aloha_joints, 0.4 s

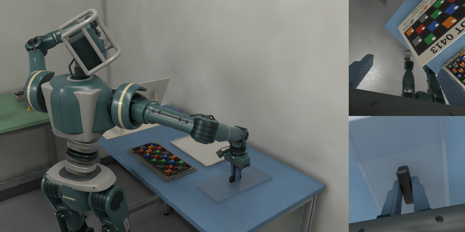R joints 94 104 -118 94 -93 66 -157, 256 -597 40, -1 1 -100, 54 84 0, 18. L joints 121 43 -94 82 -69 109 -138, 480 250 408, 0 0 -100, 0 -100 0, 110. Torso joints 490. Base. Camera -1090 -883 910, 84 36 -40, 39 -92 0
[2.115, 0.742, -1.649, 1.425, -1.206, 1.911, -2.410, 1.00, 1.635, 1.823, -2.057, 1.645, -1.617, 1.156, -2.742, 0.16, 0.490, 0.000, 0.000, 0.000]

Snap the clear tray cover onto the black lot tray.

[2.115, 0.742, -1.649, 1.424, -1.206, 1.911, -2.411, 1.00, 1.691, 1.885, -1.949, 1.731, -1.653, 1.315, -2.670, 0.00, 0.490, 0.000, 0.000, 0.000]
